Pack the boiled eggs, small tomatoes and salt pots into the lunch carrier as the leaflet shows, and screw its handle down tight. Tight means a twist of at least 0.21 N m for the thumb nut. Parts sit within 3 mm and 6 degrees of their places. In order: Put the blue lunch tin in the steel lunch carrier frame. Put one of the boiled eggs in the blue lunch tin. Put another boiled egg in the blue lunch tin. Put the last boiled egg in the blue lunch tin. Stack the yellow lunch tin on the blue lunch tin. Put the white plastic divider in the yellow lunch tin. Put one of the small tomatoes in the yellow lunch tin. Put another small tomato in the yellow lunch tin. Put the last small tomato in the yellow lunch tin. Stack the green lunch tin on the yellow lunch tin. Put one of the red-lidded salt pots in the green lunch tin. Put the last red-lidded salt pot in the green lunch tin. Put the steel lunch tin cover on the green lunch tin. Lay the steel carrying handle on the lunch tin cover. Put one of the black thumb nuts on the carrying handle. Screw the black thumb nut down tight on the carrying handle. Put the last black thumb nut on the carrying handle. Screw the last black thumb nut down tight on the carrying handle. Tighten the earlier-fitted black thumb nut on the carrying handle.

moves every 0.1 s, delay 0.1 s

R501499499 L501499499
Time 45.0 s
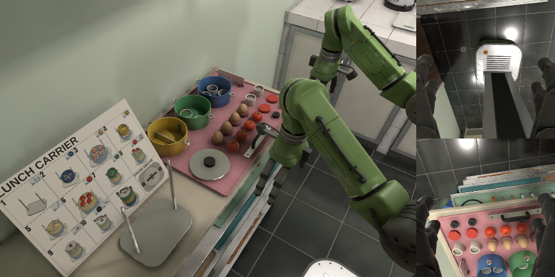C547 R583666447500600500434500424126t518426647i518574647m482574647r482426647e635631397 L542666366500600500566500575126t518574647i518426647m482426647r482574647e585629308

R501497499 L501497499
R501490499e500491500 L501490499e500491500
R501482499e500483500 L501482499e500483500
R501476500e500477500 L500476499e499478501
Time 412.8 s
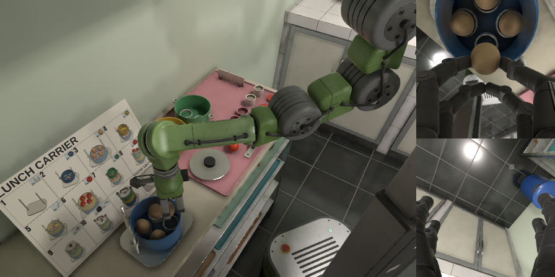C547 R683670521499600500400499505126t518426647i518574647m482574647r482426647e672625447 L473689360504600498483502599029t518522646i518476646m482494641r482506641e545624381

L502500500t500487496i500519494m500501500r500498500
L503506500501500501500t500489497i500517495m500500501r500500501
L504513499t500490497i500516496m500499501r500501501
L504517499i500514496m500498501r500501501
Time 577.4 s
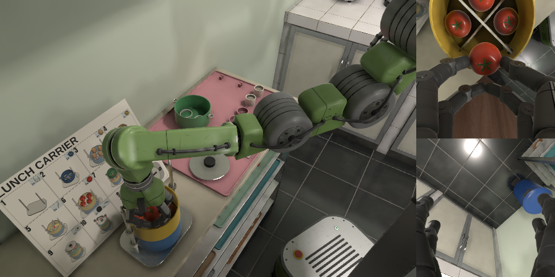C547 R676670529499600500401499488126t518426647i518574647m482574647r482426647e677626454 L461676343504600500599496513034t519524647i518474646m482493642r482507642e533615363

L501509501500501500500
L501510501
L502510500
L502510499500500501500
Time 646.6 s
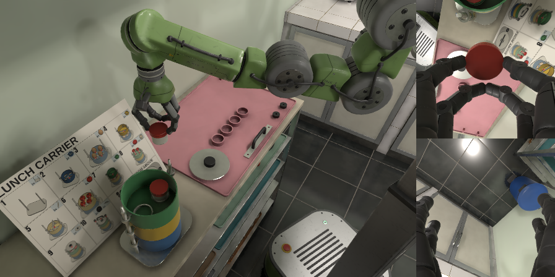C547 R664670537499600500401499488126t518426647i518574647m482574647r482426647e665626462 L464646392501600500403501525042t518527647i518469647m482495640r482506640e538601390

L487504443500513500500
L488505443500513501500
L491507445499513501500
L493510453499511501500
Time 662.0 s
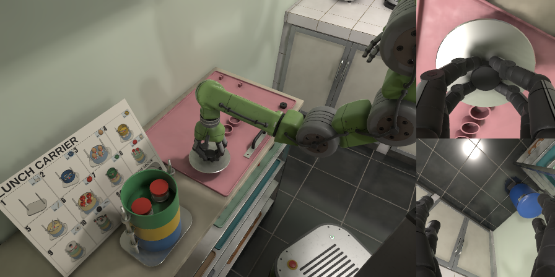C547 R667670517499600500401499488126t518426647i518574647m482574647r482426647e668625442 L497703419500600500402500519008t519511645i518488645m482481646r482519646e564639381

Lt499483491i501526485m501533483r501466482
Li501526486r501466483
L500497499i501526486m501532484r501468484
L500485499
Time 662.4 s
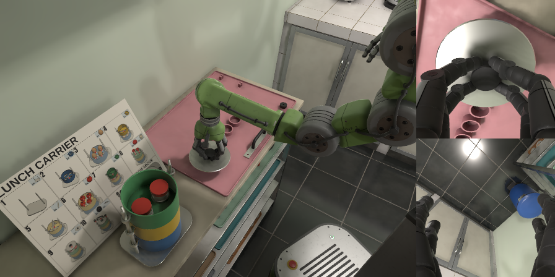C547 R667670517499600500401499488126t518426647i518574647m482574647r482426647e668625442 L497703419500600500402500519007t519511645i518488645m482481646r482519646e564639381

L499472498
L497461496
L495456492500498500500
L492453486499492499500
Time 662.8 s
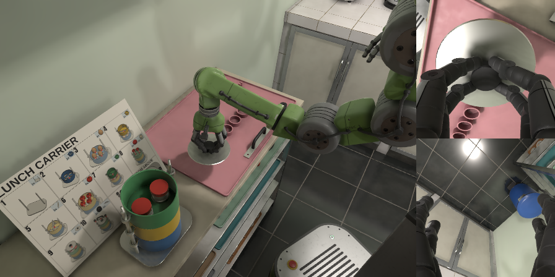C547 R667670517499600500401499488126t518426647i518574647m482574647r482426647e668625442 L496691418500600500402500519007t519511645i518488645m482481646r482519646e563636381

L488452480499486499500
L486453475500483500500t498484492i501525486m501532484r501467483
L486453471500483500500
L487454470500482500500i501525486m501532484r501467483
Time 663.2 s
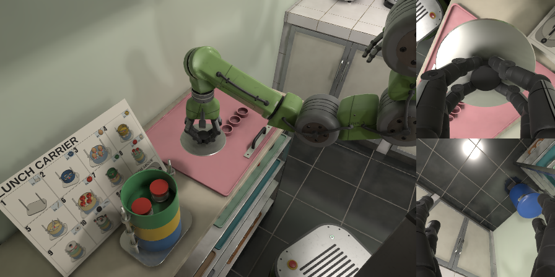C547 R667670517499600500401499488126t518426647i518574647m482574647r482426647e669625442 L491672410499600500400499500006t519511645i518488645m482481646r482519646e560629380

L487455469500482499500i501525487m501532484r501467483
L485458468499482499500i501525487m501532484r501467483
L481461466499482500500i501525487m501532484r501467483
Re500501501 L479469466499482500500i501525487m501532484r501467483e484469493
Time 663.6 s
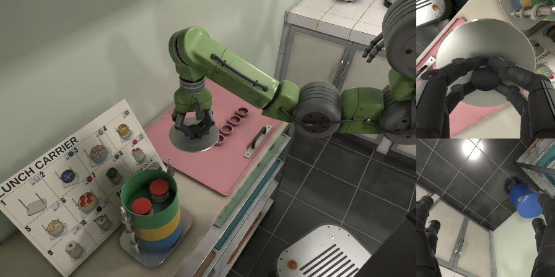C547 R667670517499600500401499488126t518426647i518574647m482574647r482426647e669625442 L485654397500600500403500475006t519511645i518488645m482481646r482519646e556619377

L479476467500482500500i501525487m501532484r501467483
L480483467500483500500i501525487m501532484r501467483
L480488467499483500500i501525487m501532484r501467483
L479491466499482500500i502525487m501532484r501467483
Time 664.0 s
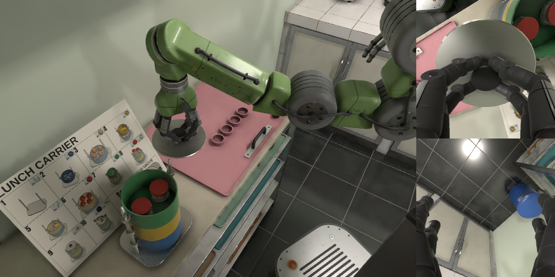C547 R667670517499600500401499488126t518426647i518574647m482574647r482426647e668625442 L476646384500600500413500451006t519511645i518488645m482481646r482519646e549609374

Re500501500 L478494465500482501500t498485493i502525487m502532484r502467483e481492489
Re500502501 L478497464500482501500i502525487m502532484r502467483e483491488
L479499465500482501500i502525487m502532484r502467483
L481504469499482501500i502524487m502532484r502467483
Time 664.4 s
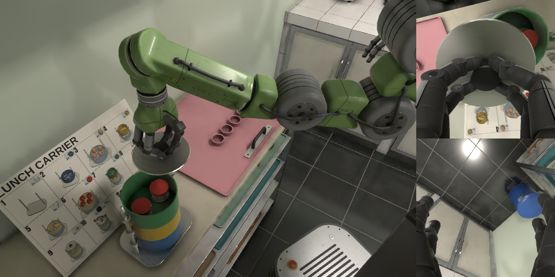C547 R667670517499600500401499488126t518426647i518574647m482574647r482426647e668626442 L467644370501600500428501430006t519511645i518488645m482481646r482519646e541605369

L483510474499483501500i502524487m502532484r502467483
L487520480500489501500i502524487m502532484r502467483
L492526486500495501500i502524488m502532484r502467483
L496525493i502524488m502532484r502467483
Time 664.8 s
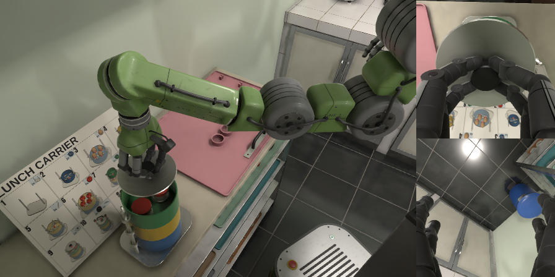C547 R667670517499600500401499488126t518426647i518574647m482574647r482426647e669626442 L460650359501600500444501417006t519511645i518489645m482481646r482519646e534608365

L499519497i502524488m502532484r502467483
L501511499i502524488m502532484r502467483
Li502524488m502532484r502467483
Li502524488m502532484r502467483
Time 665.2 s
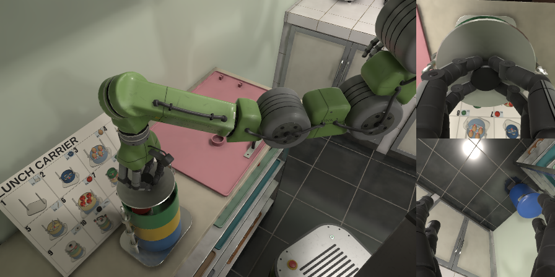C547 R667670517499600500401499488126t518426647i518574647m482574647r482426647e668626442 L459657358500600500444500417006t519511645i518489645m482481646r482519646e533613364

Li502524488m502532484r502467483
Li502524488m502532484r502467483
Li502524487m502532483r502467482
L502498500i502524487m502532483r502467482
L503498501i502524487m502532483r502467482
Li502524487m502532483r502467482
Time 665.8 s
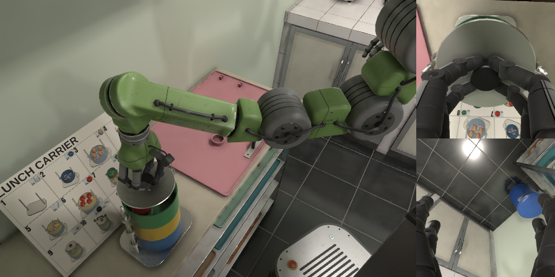C547 R667670517499600500401499488126t518426647i518574647m482574647r482426647e668626442 L459657358500600500444500417006t519511645i518489645m482481646r482519646e534613364

Li502524487m502532483r502467482
Li502524487m502532483r502467482
Li502524487m502532483r502467482
L501502499i502524487m502532483r502467482
L502507498501500501500i502524487m502532483r502467482
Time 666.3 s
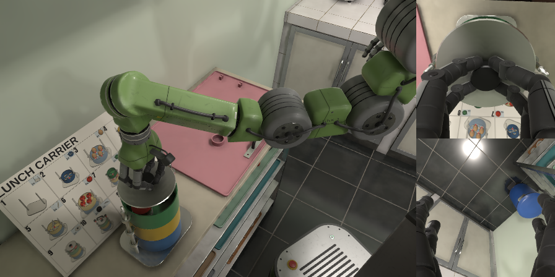C547 R667670517499600500401499488126t518426647i518574647m482574647r482426647e668626442 L459657358500600500444500417006t519511645i518489645m482481646r482519646e534613364

L502510497i502524487m502532483r502467482
L502511498i502524487m502532483r502467482
L501509499i502524487m502532483r502467482
L501505499t498486493i503524487m502532483r502467482
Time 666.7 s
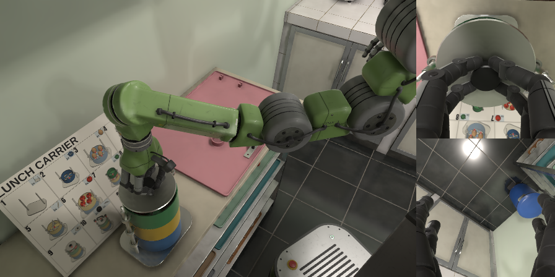C547 R667670517499600500401499488126t518426647i518574647m482574647r482426647e668626442 L460662358499600501444500417006t519511645i518489645m482481646r482519646e535616364

L501501500i503524487m502532483r502467482
L502500500i503524487m503532483r502467482
Li503524488m503532483r503467482
Li503524488m503532483r503467482
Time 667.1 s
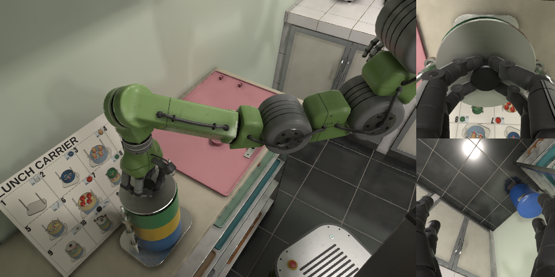C547 R667670517499600500401499488126t518426647i518574647m482574647r482426647e668626442 L459663358499600501444500417006t519511645i518489645m482481646r482519646e535617364

Li503524488m503532483r503467482
Li503524488m503532483r503467482
L503499500i503524488m503532483r503466482
Li503524488m503532483r503466482
Li503523488m503532483r503466482
Li503523488m503532483r503466482
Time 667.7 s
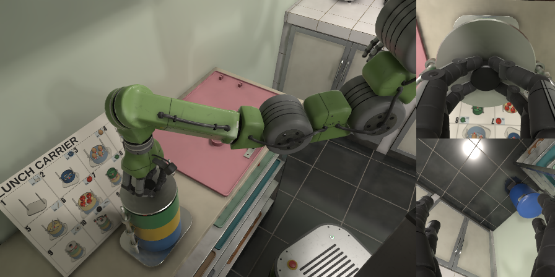C547 R667670517499600500401499488126t518426647i518574647m482574647r482426647e668626442 L460663358499600501444500417006t519511645i518489645m482481646r482519646e535617364

L502499500i503523488m503532483r503466482
Lt498486494i503524488m503532483r503466482
Li503523488m503532483r503466482
L501498500i503523488m503533483r503466482
Li503523488m503533483r503466482
L500498500i503523488m503533483r503466482
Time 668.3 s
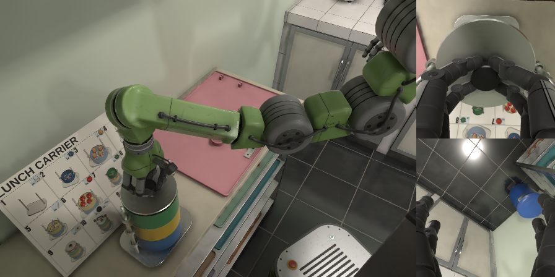C547 R667670517499600500401499488126t518426647i518574647m482574647r482426647e668626442 L460663358499600501444500417006t519511645i518489645m482481646r482519646e535617364

Li503523488m503533483r503466482
L501499500i503523488m503533483r503466482
Li503523488m503533483r503466482
Li503523488m503533483r503466482
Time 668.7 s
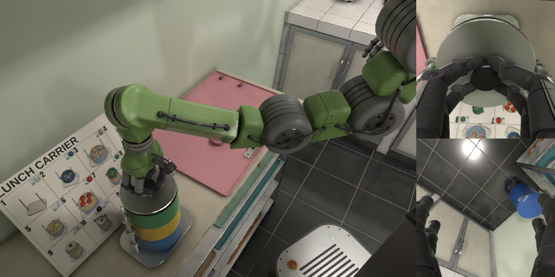C547 R667670517499600500401499488126t518426647i518574647m482574647r482426647e668626442 L460663358499600501444500417006t519511645i518489645m482481646r482519646e535617364

Li503523488m503533483r503466482
Lt497486493i503523488m503533483r503466482
Li503523488m503533483r503466482
L501500500i503523488m503533482r503466481
L501501500i503523488m503533482r503466481
L501502499i503523488m503533482r503466481
L502502499i504523488m503533482r503466481
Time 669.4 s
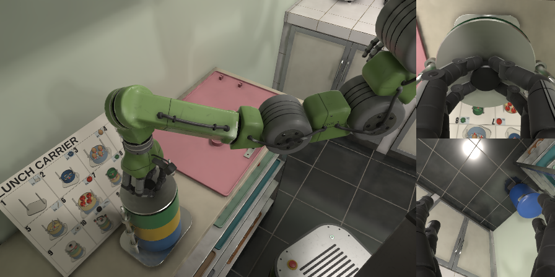C547 R667670517499600500401499488126t518426647i518574647m482574647r482426647e668626442 L460664358499600501444500417006t519511645i518489645m482481646r482519646e535617364

L502501499i504523488m503533482r503466481
Li504523488m503533482r503466481
L501500500i504523488m503533482r503466481
Li504523488m503533482r503466481
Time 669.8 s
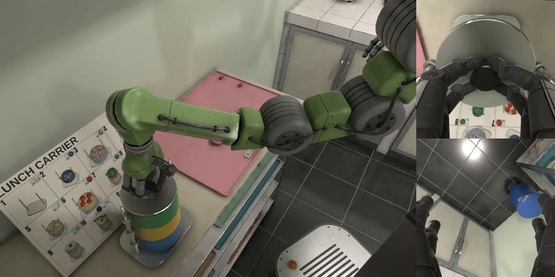C547 R667670517499600500401499488126t518426647i518574647m482574647r482426647e668626442 L460665358499600501444500417006t519511645i518489645m482481646r482519646e535618364

L501499500i504523488m503533482r503466481
Lt499491496i502516493m502523490r502477490
Lt500498499i501504498m501506498r501494498
Lt500501500i500499500m500499500r500501500
Lt500501500i500499500m500499500r500501500
Lt499502500i500498500m500498500r500501500
Lt499503500i500498500m500498500r500501500
Lt499510500i500490500m500494500r500506500
Lt499514501i500486501m500491500r500509500
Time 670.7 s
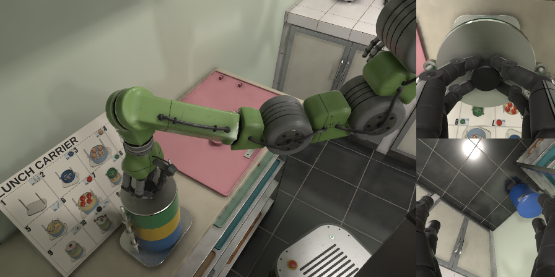C547 R667670517499600500401499488126t518426647i518574647m482574647r482426647e668626442 L460665358499600501444500417012t519514645i518486645m482478646r482522646e535618364

Lt500513501i500487501m500493500r500510500
Lt500505501i500494501r500508500
L501498499m500498500
L501492499m500500501r500499500
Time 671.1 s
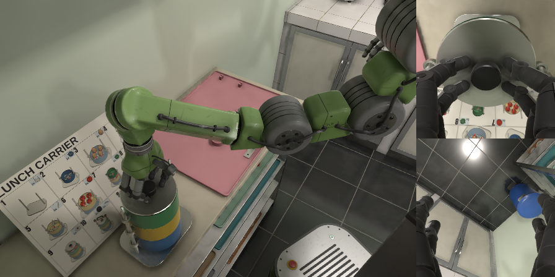C547 R667670517499600500401499488126t518426647i518574647m482574647r482426647e668626442 L460665358499600501444500417038t518528646i518474646m482470646r482532646e535618364

L501485500t500499500m500503500r500497500
L501477500i500501500m500504500r500495500
L501473500r500495500
L501474500r500495500
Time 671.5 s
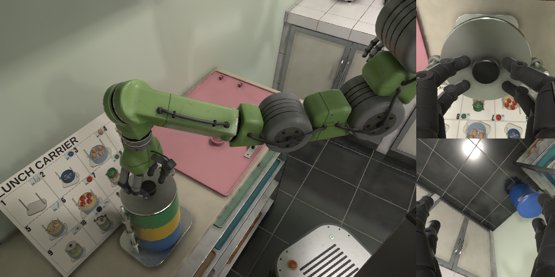C547 R667670517499600500401499488126t518426647i518574647m482574647r482426647e668626442 L459660358499600501444500417037t518526647i518473647m482472647r482531646e535615364

L501480499r500498500
L501489499r500498500
hold
L501499500
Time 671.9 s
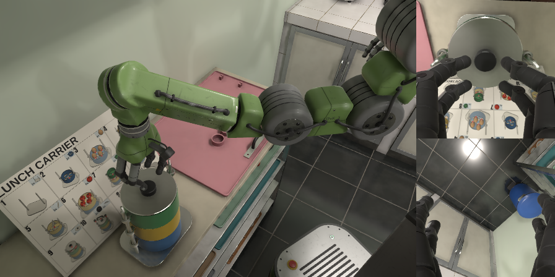C547 R667670517499600500401499488126t518426647i518574647m482574647r482426647e668626442 L459652358499600501444500417036t518526647i518474647m482473647r482527646e534611364

hold
L502495500
L503482500
L506472503500501500500t500497500i500503500m500504500r500497500e502478502
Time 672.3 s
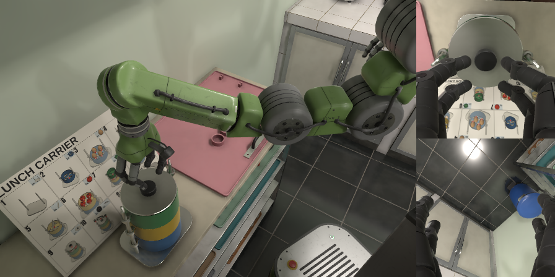C547 R667670517499600500401499488126t518426647i518574647m482574647r482426647e668626442 L459651358499600501444500417036t518526647i518474647m482473647r482526646e534610364

L512473510500505500500t500496499i500506499m500506499r500495499e509475505
L519483518500509500500t500499500i500501500m500501500r500500501e518482508
L527499526500514500500t500497499i500504499m500503499r500497499
L532512531500517499500t500492498i500511497m500511497r500489497
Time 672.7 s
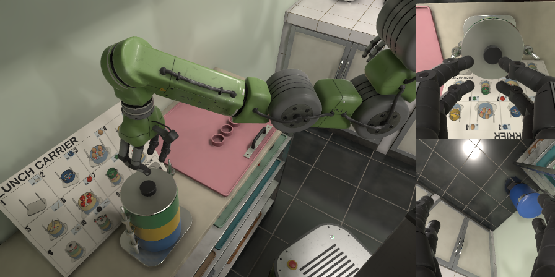C547 R667670517500600500401499488126t518426647i518574647m482574647r482426647e668625442 L463642362499600501439500421030t518523646i518478646m482477646r482523646e538602366

L534521533500519499500t500499500i500501500m500501500r500498500
L535524534500519499500t500502501i500497501m500498501r500502501e532522511
Re500501501 L535526535500519499500m500494502r500506502e530526510
L535525535500519499500
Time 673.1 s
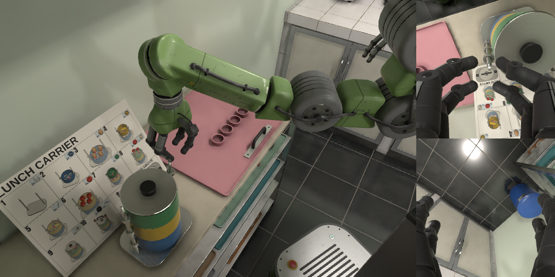C547 R667670517499600500401499488126t518426647i518574647m482574647r482426647e668626442 L477649376499600500421499439024t518521646i518481646m482480646r482519646e551608371

L536525536500519497500
L536525536500518496500
L536524536500518495500
L536524536500519495500
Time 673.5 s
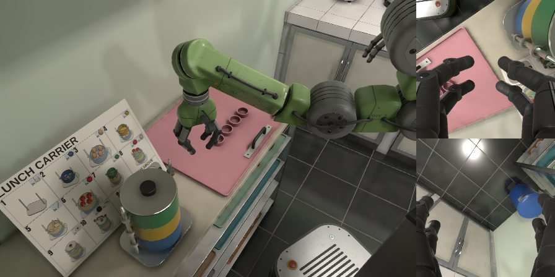C547 R667670517499600500401499488126t518426647i518574647m482574647r482426647e668626442 L491659391501600499407501462029t518523646i518478646m482477647r482523647e562616374

L536525535500519498500
L537525535501518500500
L537524535501518499500
L537524536500518498500
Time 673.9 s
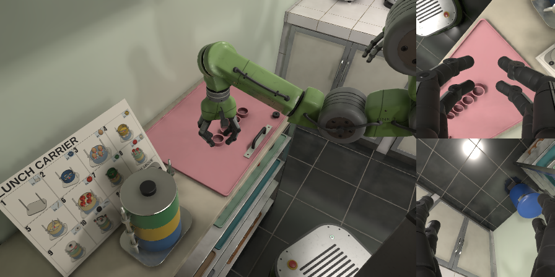C547 R667670517499600500401499488126t518426647i518574647m482574647r482426647e668626442 L506670406504600498401504488029t518523647i518477646m482477647r482523647e571622375

L535524536499518497500
L534524535499519497500
L533524534500519498500
L534525534501518500500
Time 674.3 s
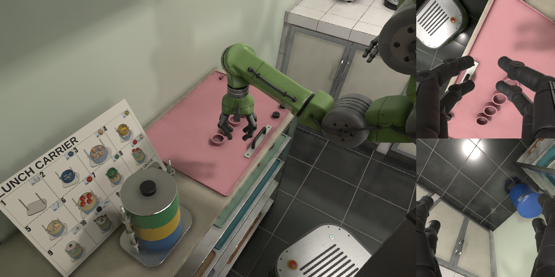C547 R667670517499600500401499488126t518426647i518574647m482574647r482426647e668626442 L520680421506600494401507515029t518523647i518477646m482477647r482523647e575626376

L534524535502518501500
L533523534503518501500
L529521530505516502500
L524517525506513503500
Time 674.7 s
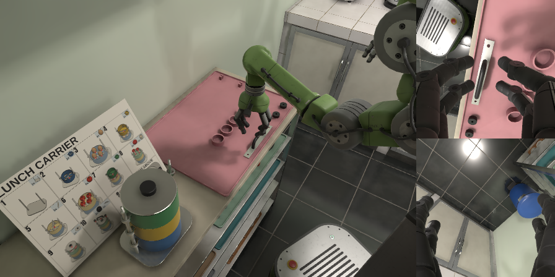C547 R667670517499600500401499488126t518426647i518574647m482574647r482426647e668626442 L534690436504600493409506541029t518523647i518477646m482477647r482523647e578631378

L518513519506510502500
L511509513504507501500
L505504506
L501501501
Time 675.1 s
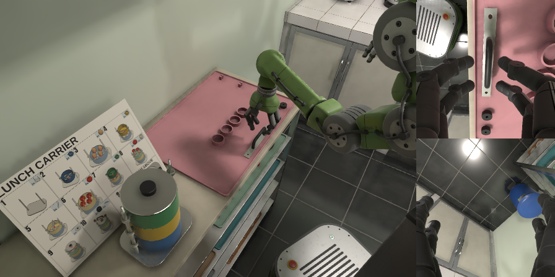C547 R667670517499600500401499488126t518426647i518574647m482574647r482426647e668626442 L542696445501600499416501554029t518523647i518477646m482477647r482523647e579634378

L500500499501500500500
hold
hold
L500499499
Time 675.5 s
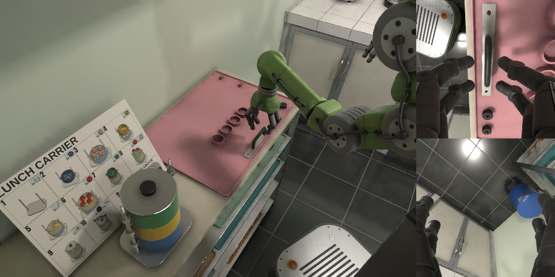C547 R667670517499600500401499488126t518426647i518574647m482574647r482426647e668626442 L542697445500600500417500555029t518523647i518477646m482477647r482523647e580635378

hold
L499499499
hold
L499500498
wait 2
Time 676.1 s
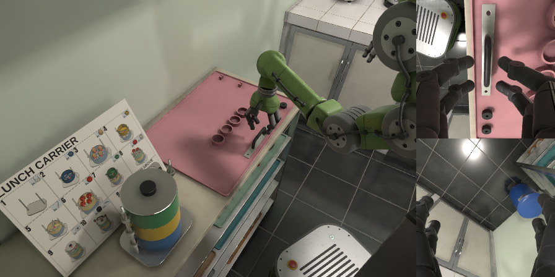C547 R667670517499600500401499488126t518426647i518574647m482574647r482426647e668626442 L542697445500600500417500555029t518523647i518477646m482477647r482523647e579635378

L498507499
L497515500
L497520499
L499519499
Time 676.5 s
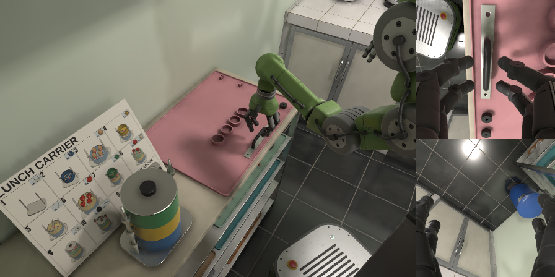C547 R667670517499600500401499488126t518426647i518574647m482574647r482426647e668626442 L541700445501600500417501555029t518523647i518477646m482477647r482523647e579636379

L500515498
L500510499
hold
L500501499
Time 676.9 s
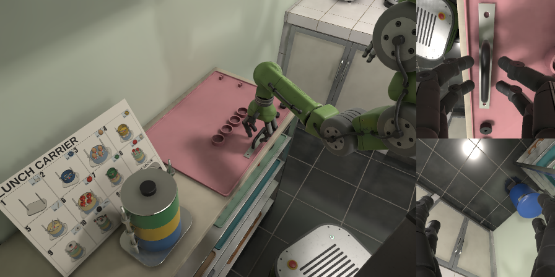C547 R667670517499600500401499488126t518426647i518574647m482574647r482426647e668626442 L541707445500600500417500555029t518523647i518477646m482477647r482523647e579638379

hold
Lt500497500i500502500m500503500r500497500
Lt500495500i500505500m500505500r500495500
hold
Lt500495500i500505500m500505500r500495500
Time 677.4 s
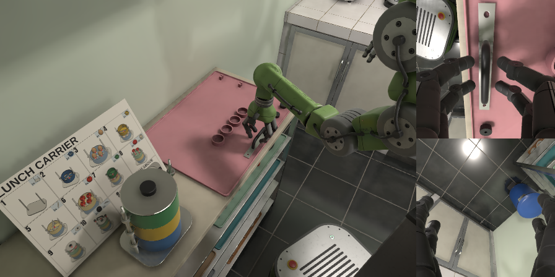C547 R667670517499600500401499488126t518426647i518574647m482574647r482426647e668626442 L541707445500600500417500555025t518520647i518479646m482479647r482521647e579638379

Lt500495500i500505500m500505500r500495500
Lt500495500i500505500m500505500r500495500
Lt500495500i500505500m500505500r500495500
Lt500495500i500505500m500505500r500495500
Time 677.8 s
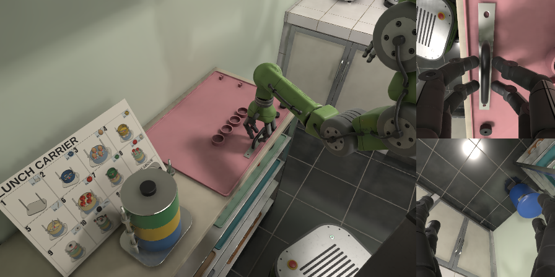C547 R667670517499600500401499488126t518426647i518574647m482574647r482426647e668626442 L541707445500600500417500555013t519514646i518485646m482485647r482515647e579638379

Lt499500500i500505500m500505500r500495500
Lt500499499i500502499m500502499r500498499
Lt500492496i500511495m500511495r500490495
Lt500485493i500519490m500519490r500481490
Lt500482491i500524487m500524487r500475487
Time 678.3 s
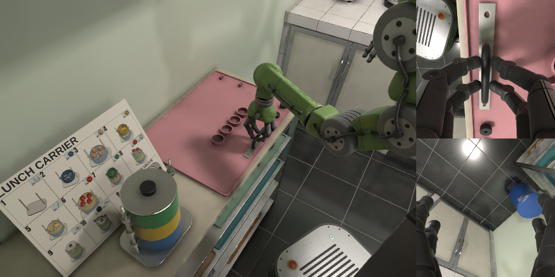C547 R667670517499600500401499488126t518426647i518574647m482574647r482426647e668626442 L541707445500600500417500555008t518512646i518488647m482488647r482512647e579638379

Lt500483492i500523488r500476488
Lm500523488r500477488
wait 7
L500497499
L501487499
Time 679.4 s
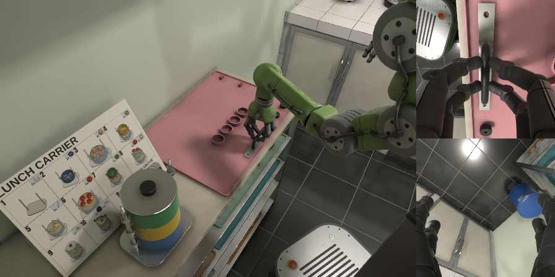C547 R667670517499600500401499488126t518426647i518574647m482574647r482426647e668626442 L541707445500600500417500555006t518510646i518489646m482489646r482511646e579638379

L501477499
L501475500
L499478501
L499488500
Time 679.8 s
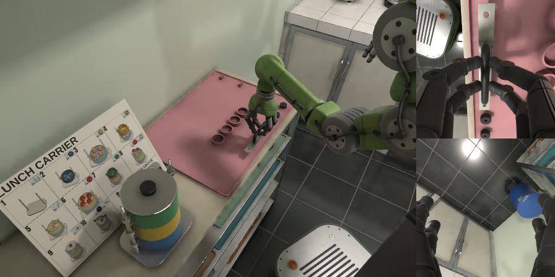C547 R667670517499600500401499488126t518426647i518574647m482574647r482426647e668626442 L541699445500600500417500555006t518510646i518489646m482489646r482511646e579636378

L499495499
hold
hold
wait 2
L499485499499500500500
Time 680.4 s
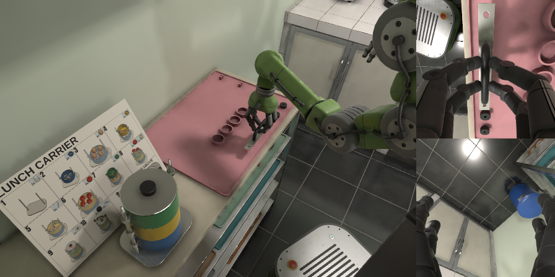C547 R667670517499600500401499488126t518426647i518574647m482574647r482426647e668626442 L541697446500600500417500555006t518510646i518489646m482489646r482511646e579635379

L496471499
L489462496499500499500
L481461491
L469465487500500500500
